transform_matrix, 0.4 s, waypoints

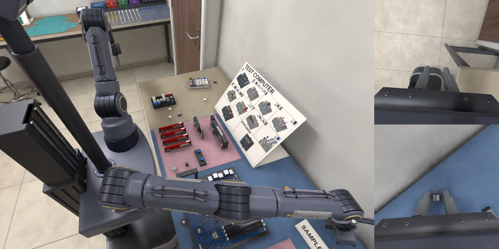R 719 -524 21, 36 -25 -90, -57 -82 1, 28. L 101 679 133, 0 0 -100, 100 -1 0, 29. Base. Camera 189 -512 770, 20 64 -74, 95 -32 -2
right matrix: 0.741 -0.568 0.357 0.719 -0.509 -0.823 -0.253 -0.524 0.438 0.005 -0.899 0.021; gripper: 0.028
left matrix: 0.010 1.000 0.004 0.101 1.000 -0.010 -0.001 0.679 -0.001 0.004 -1.000 0.133; gripper: 0.029
base: 0.000 0.000 0.000

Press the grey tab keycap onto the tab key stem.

right matrix: 0.740 -0.568 0.360 0.720 -0.510 -0.823 -0.251 -0.523 0.439 0.002 -0.899 0.014
left matrix: 0.010 1.000 0.003 0.101 1.000 -0.010 -0.001 0.679 -0.001 0.003 -1.000 0.133
